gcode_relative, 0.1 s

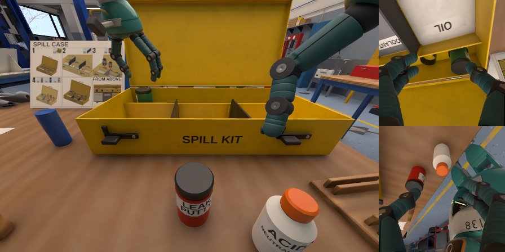R 270 -107 1008, -18 32 -93, -87 -50 0, 69, tips 0 -44 145, 12 43 147, -12 43 147. L 583 137 1017, 26 -10 -96, 34 94 -1, 77, tips 0 48 145, 12 -46 146, -12 -46 146. Base. Head 0 30. Camera 199 0 1067, 87 0 -50, 0 -100 0

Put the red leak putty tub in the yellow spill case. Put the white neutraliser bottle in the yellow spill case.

T1 G91 G1 X-0.2 Y-0.1 Z-6.3 A0.0 B0.0 C0.0 S69.5
T2 G91 G1 X-13.6 Y-6.3 Z-0.2 A-0.2 B-0.1 C-3.7 S77.2
